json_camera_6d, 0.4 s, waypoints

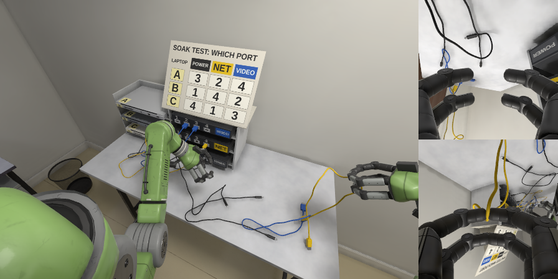R 406 109 518, -45 7 89, -81 38 -44, 0, tips 18 -8 131, 18 7 131, -18 5 131, -18 -5 131. L -1 123 720, 62 57 55, -6 -66 75, 35, tips 19 26 131, 18 -25 131, -18 -25 131, -18 26 131. Base. Head 25 41. Camera 1540, 0 -75 -66
{"right": {"position": [0.406, 0.109, 0.518], "rotation": [0.370, 0.922, 0.113, -0.814, 0.380, -0.438], "gripper": 0.000, "thumb": [0.018, -0.008, 0.131], "index": [0.018, 0.007, 0.131], "middle": [-0.018, 0.005, 0.131], "ring": [-0.018, -0.005, 0.131]}, "left": {"position": [-0.001, 0.123, 0.720], "rotation": [-0.786, 0.490, 0.377, -0.055, -0.663, 0.746], "gripper": 0.035, "thumb": [0.019, 0.026, 0.131], "index": [0.018, -0.025, 0.131], "middle": [-0.018, -0.025, 0.131], "ring": [-0.018, 0.026, 0.131]}, "base": [0.000, 0.000, 0.000], "head": [0.434, 0.721]}

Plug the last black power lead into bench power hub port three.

{"right": {"position": [0.441, 0.110, 0.516], "rotation": [0.371, 0.922, 0.112, -0.816, 0.381, -0.434], "gripper": 0.000, "thumb": [0.018, 0.006, 0.122], "index": [0.018, -0.014, 0.117], "middle": [-0.018, -0.015, 0.117], "ring": [-0.018, 0.014, 0.117]}, "left": {"position": [-0.001, 0.124, 0.720], "rotation": [-0.786, 0.490, 0.377, -0.055, -0.663, 0.747], "gripper": 0.035, "thumb": [0.019, 0.025, 0.131], "index": [0.018, -0.026, 0.131], "middle": [-0.018, -0.025, 0.131], "ring": [-0.018, 0.025, 0.131]}, "base": [0.000, 0.000, 0.000], "head": [0.433, 0.722]}
